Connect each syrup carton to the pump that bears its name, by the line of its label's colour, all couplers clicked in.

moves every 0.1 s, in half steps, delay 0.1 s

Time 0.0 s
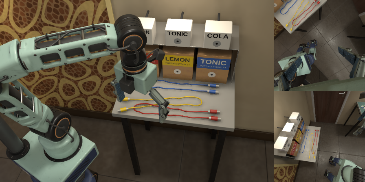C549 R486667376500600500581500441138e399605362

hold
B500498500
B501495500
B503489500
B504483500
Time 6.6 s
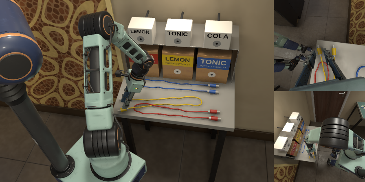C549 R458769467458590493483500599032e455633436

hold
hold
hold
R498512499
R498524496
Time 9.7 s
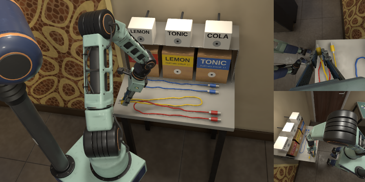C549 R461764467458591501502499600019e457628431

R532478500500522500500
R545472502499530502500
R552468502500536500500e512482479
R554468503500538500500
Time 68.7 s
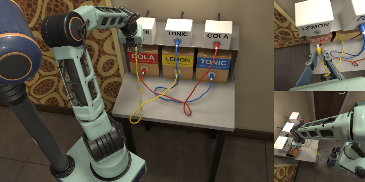C549 R480714504507591541598500482019e438611405

R509498542501512498500
R509500528
R506502517502502501500
R502500508
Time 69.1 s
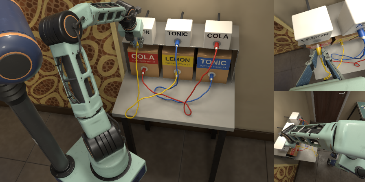C549 R482714511510591541597500477019e436614411

R501500503
hold
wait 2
R503502502
R506504506
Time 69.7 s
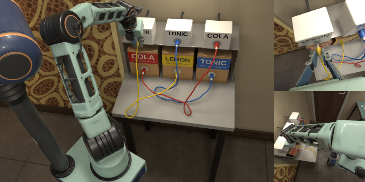C549 R482714511510591541597500477019e436614412

R505504512
R503500515
R504498518
R505500519
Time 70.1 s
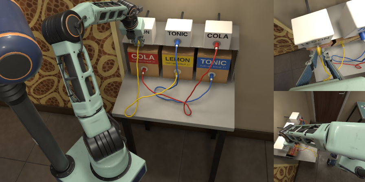C549 R483714514510591541597500477019e436616415

R505500524
R506500526
R506500522
R506500522
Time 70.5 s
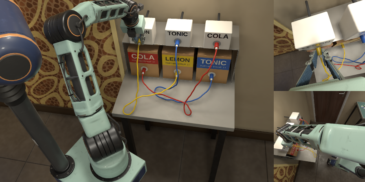C549 R484714516509591539597500477019e437618418

R506500522
R504500514
R502500508
R499500502
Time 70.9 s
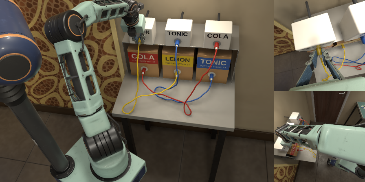C549 R484714517510591540597500477019e437618418

R498500496
R498498492
R496498491
hold
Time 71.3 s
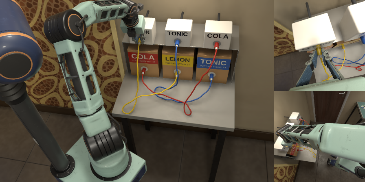C549 R484714517510590541597500476019e437617416

hold
R498498492497500501514
R498498492497500501513
R497498494500498500500
hold
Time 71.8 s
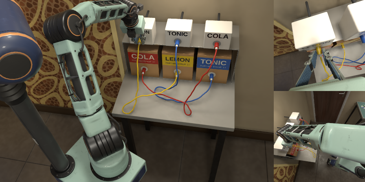C549 R483714516510591541597500476032e437617416

R502500501500500500500
R502500501
hold
hold
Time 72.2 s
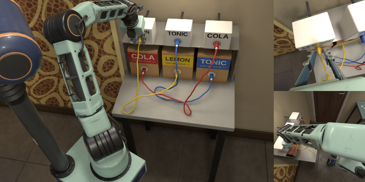C549 R483714516510591541597500477032e437617416

hold
R497488489
R493474475500500500504
R489456459
R487450446500500500516e498468435
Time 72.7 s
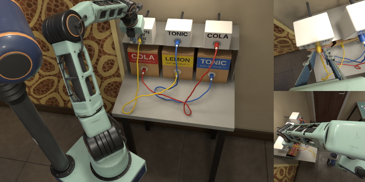C549 R482710512510591541597500477036e437613410

R487456430e503464421
R485466418498500499523
R480472410
R477478411499500502519
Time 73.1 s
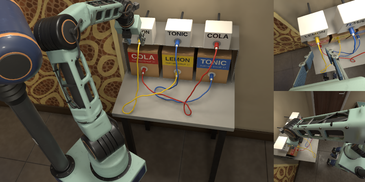C549 R479701497511590541597499477062e440605389

R479486424
R486494437497500501509e621490417
R489496455e599502444
R494490469e561506461
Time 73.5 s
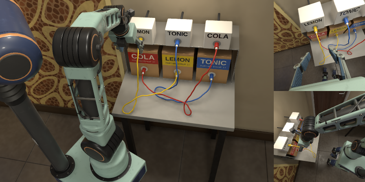C549 R475699481510590542597500477080e463602370

R494494483e529504482
hold
hold
hold
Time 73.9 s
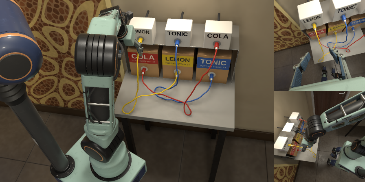C549 R474698478510591541597500477080e467602368

R500498500
hold
hold
hold
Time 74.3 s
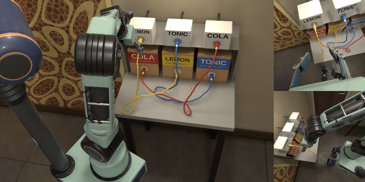C549 R474697478510591541597500477080e467602368

hold
hold
hold
hold
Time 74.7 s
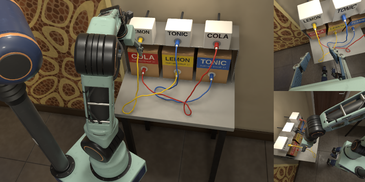C549 R474697478510591541597500477080e467602368

hold
hold
hold
hold
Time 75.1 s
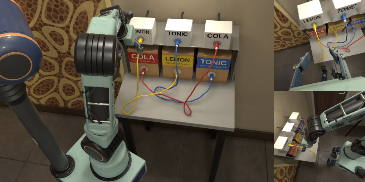C549 R474697478510591541597500477080e467602368

done
